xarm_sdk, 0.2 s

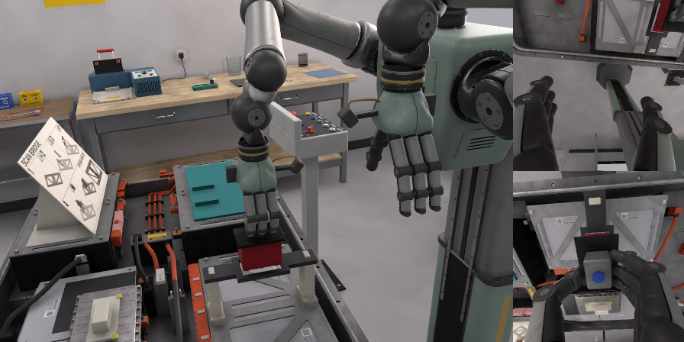R 487 63 274, 0 0 -100, 0 100 0, 33, tips 0 -26 144, 23 25 146, 0 25 146, -23 25 147. L 310 275 436, 0 -1 -100, 0 -100 1, 126, tips 0 76 145, 23 -74 147, 0 -74 147, -23 -74 147. Base. Camera 637 835 741, -18 -90 -41, -97 22 -6
right.set_servo_cartesian([486.8, 62.6, 274.0, -180.0, 0.2, -179.7])
right.set_gripper_position(221)
right.move_thumb(0.0, -25.7, 144.4)
right.move_index(23.0, 24.9, 146.4)
right.move_middle(0.0, 24.8, 146.4)
right.move_ring(-23.0, 24.7, 146.6)
left.set_servo_cartesian([309.6, 275.3, 435.8, 179.5, 0.3, 0.0])
left.set_gripper_position(850)
left.move_thumb(0.0, 75.7, 144.9)
left.move_index(23.0, -74.0, 146.6)
left.move_middle(0.0, -74.0, 146.6)
left.move_ring(-23.0, -74.0, 146.5)
base.move(0.0, 0.0, 0.0)

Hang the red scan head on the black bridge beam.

right.set_servo_cartesian([486.8, 63.5, 272.2, -180.0, 0.2, -179.7])
right.set_gripper_position(123)
right.move_thumb(0.0, -10.0, 139.3)
right.move_index(23.0, 15.3, 143.7)
right.move_middle(0.0, 15.7, 144.2)
right.move_ring(-23.0, 15.6, 144.3)
left.set_servo_cartesian([309.4, 275.3, 435.8, 179.5, 0.2, 0.1])
base.move(0.0, -0.1, 0.0)
